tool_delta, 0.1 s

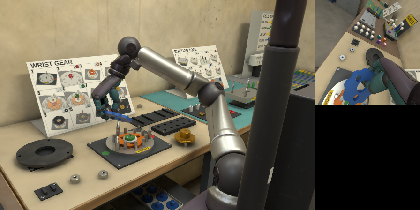R -146 350 834, 16 99 1, -86 14 -48, 1, tips 13 35 123, 17 56 122, 7 45 63, -10 43 56, -22 42 51. Base. Camera 1338, 2 34 94, 100 -5 0

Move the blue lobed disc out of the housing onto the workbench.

R522565494507493501499t502522491i501489496m500500501r500499500l500500500 B500500500
